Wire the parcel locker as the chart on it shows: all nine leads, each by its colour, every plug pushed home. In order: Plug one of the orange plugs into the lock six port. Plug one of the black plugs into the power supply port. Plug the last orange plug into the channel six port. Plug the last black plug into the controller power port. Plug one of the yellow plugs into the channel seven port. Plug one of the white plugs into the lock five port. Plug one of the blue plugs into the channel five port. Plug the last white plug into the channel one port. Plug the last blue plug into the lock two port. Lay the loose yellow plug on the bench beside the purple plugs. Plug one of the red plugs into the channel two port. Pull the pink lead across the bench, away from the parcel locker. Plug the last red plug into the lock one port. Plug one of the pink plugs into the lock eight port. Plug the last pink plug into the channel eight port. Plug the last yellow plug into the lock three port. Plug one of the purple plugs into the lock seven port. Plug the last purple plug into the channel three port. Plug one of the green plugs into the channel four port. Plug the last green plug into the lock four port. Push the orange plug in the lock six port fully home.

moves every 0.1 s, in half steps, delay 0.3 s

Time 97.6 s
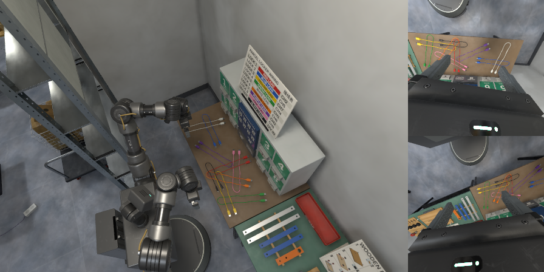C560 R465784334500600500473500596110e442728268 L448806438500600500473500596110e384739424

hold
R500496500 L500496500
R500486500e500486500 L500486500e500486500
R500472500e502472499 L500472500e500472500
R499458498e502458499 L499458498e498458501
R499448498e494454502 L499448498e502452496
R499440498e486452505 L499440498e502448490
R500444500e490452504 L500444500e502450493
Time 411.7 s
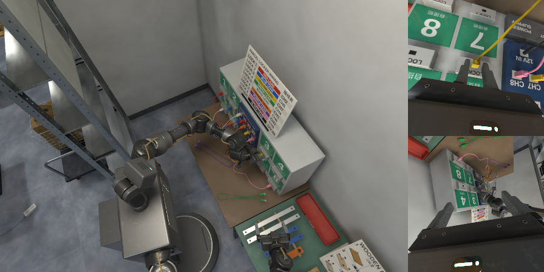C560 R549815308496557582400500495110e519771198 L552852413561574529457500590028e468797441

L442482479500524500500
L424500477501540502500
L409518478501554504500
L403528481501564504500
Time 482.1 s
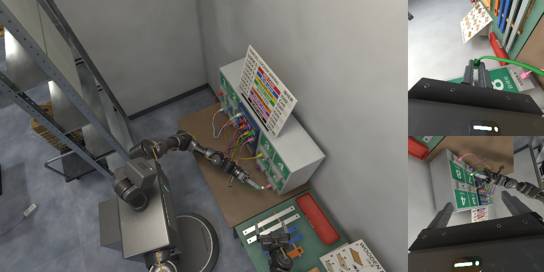C560 R549815308496557582400500495110e518771198 L547862366579512440516591539012e437833432

L518478521473482505500
L530482525478486506500
L534488526480488504500
L532492525484490503500
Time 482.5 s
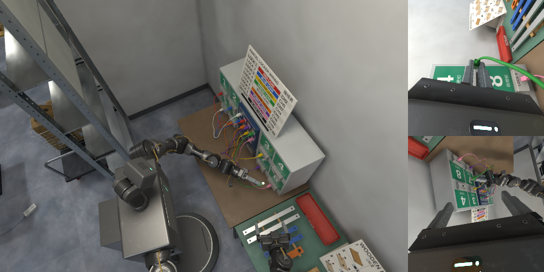C560 R549815308496557582400500495110e519771198 L548855369587504451505598518012e432837429

L528496520487492503500
L519496515491494502500
L511498509
L505500503498498501500
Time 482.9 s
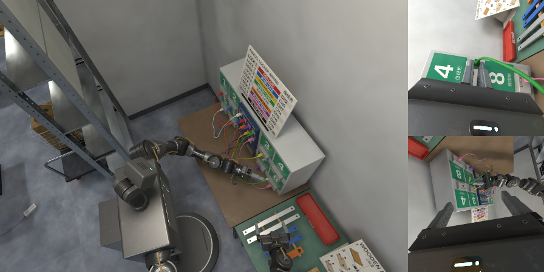C560 R549815308496557582400500495110e518771198 L554852374591500458501600504012e433839426

hold
hold
hold
hold
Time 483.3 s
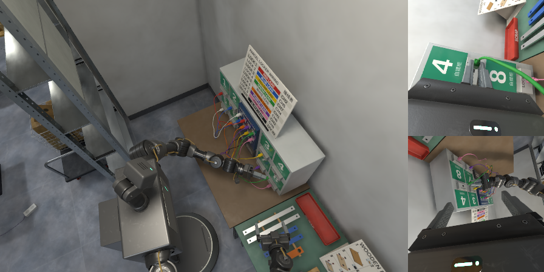C560 R549815308496557582400500495110e518771198 L557852377592500461500600500012e435839425

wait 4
L501498502
L505498503
L514500507499498498500
L518502508
L521502511
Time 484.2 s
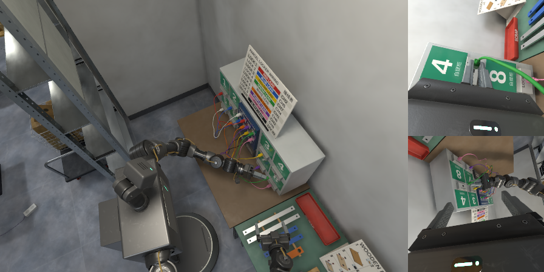C560 R549815308496557582400500495110e518771198 L557852376592500461500600500012e435839425

L521500511
L516500510
L514498507
L510498505
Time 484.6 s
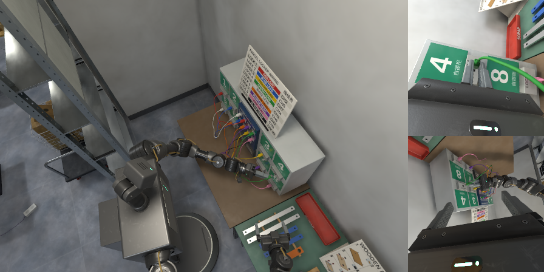C560 R549815308496557582400500495110e518771198 L561852378592499462501600500012e437839424

L507498502
hold
hold
hold
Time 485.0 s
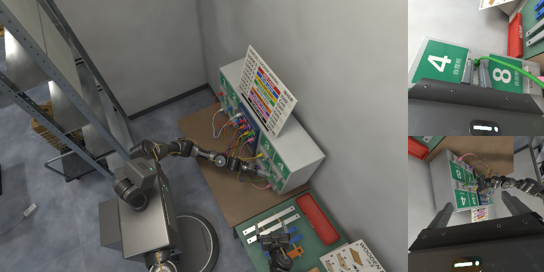C560 R549815308496557582400500495110e518771198 L564852379592499462500600500012e440838423

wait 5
L498502501
L500504503
L503502503
L505500503
L508498503
L508500503
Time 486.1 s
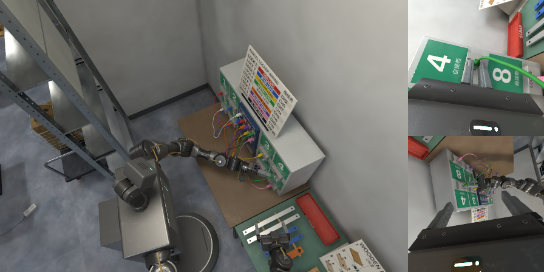C560 R549815308496557582400500495110e518771198 L564852380592499462500600500012e440838423

L507500502
L505500503
L507500505
L510500505
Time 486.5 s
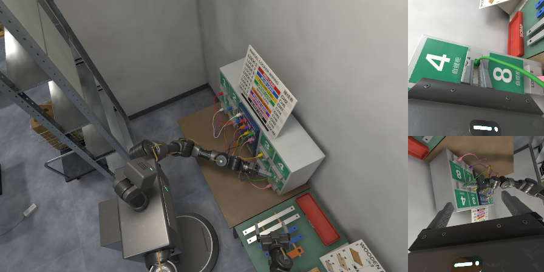C560 R549815308496557582400500495110e518771198 L565852380592499462500600500012e441837423

L511500506
L510500505
L511500506
L512500508
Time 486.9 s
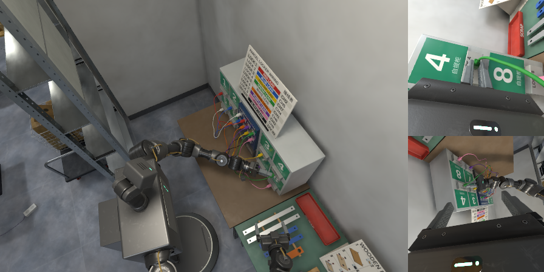C560 R549815308496557582400500495110e518771198 L566852380592499461500600500012e442837423

L515500508
L516500510
L519500510
L519500510
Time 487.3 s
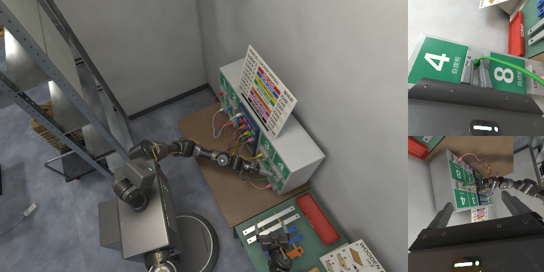C560 R549814308496557582400500495110e518771198 L567852381592499461501600500012e443837423

hold
hold
hold
hold
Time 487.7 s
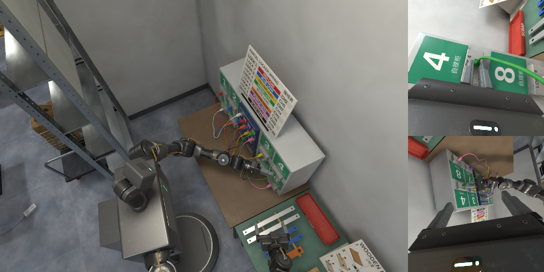C560 R549814308496557582400500495110e518771198 L568852381592499461501600500012e444836423

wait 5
L511500506
L507500505
L503500503
L498498501
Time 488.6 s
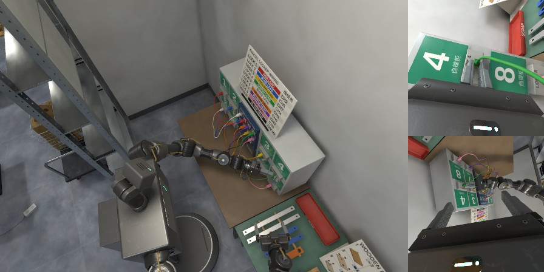C560 R549814308496557582400500495110e518771198 L568852381592499461500600500012e444836423

L497498500e495498504
L493498498
hold
hold
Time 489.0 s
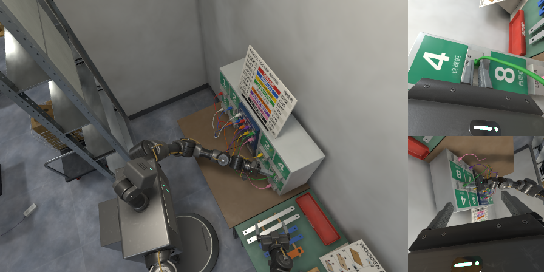C560 R549815308496557582400500495110e519771198 L568852381592500462500600500012e443837423

hold
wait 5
L493498498502500499522
hold
hold
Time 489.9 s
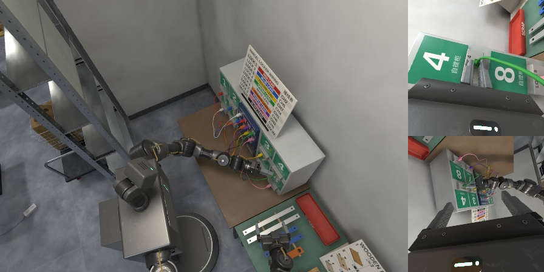C560 R550815308496557582400500495110e518771198 L568852381593500462500600500012e443836423

hold
hold
L500502500
hold
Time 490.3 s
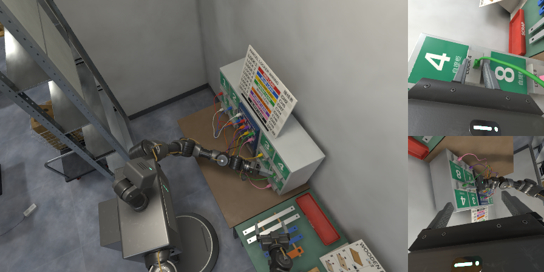C560 R549815308496557582400500495110e519771198 L567852381593500462501600500034e443836423

hold
hold
L495500504
L491500508
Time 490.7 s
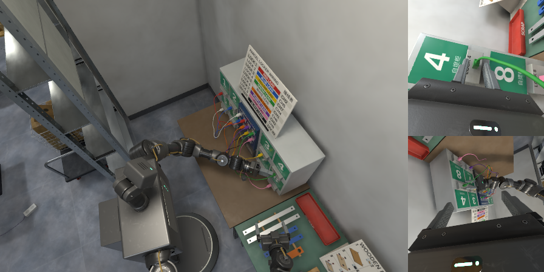C560 R549815308496557582400500495110e519771198 L567852381593500462501600500034e443837423

L482500513
L473496515
L465486512
L461474505
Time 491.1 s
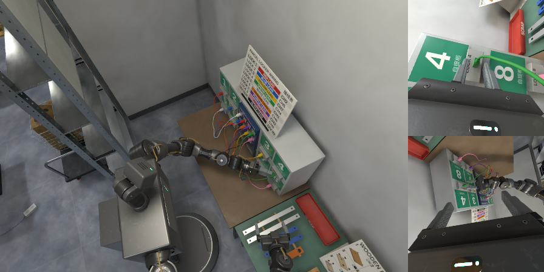C560 R549815308496557582400500495110e518771198 L566852382593500462501600500034e442837424

L455462491
L452454481499500498507e461496526
L441448469
L432452461500500500513
